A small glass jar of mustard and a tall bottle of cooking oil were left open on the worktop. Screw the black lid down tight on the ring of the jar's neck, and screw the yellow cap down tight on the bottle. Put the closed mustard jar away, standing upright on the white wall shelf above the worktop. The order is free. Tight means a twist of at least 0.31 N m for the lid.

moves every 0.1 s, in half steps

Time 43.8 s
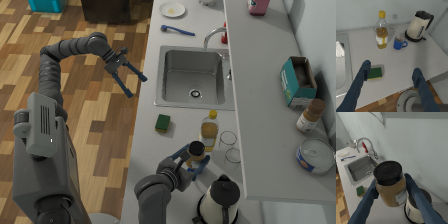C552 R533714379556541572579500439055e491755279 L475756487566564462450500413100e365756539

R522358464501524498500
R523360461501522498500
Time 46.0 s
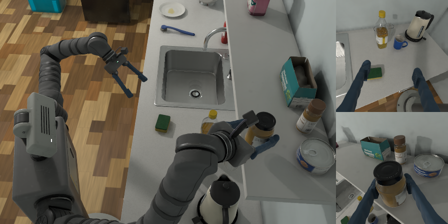C552 R568659362573541554559500419055e486706306 L475756487566564462450500413100e365755539

R538522529
R517524513
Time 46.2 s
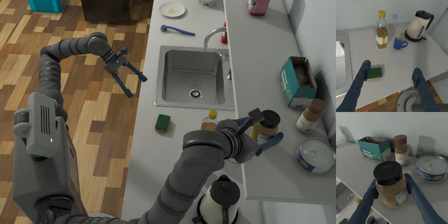C552 R571661365574541554559500419055e488706309 L475756487566564462450500413100e365755539

R507524504
hold
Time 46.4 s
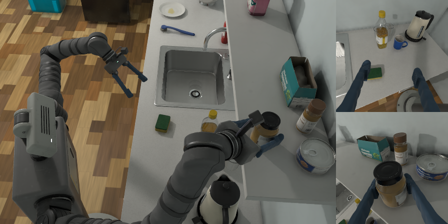C552 R572663365574541553559500419055e489709308 L475756487566564462450500413100e365755539

hold
hold
hold
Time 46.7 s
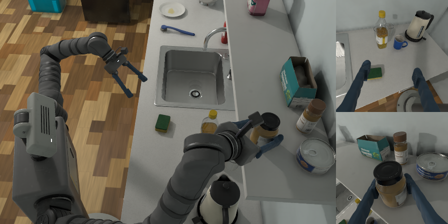C552 R572663365574540554559500419055e489709307 L475756487566564462450500413100e365755539

R499506502
R499508502
R500510500
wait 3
R502510501499500502537
hold
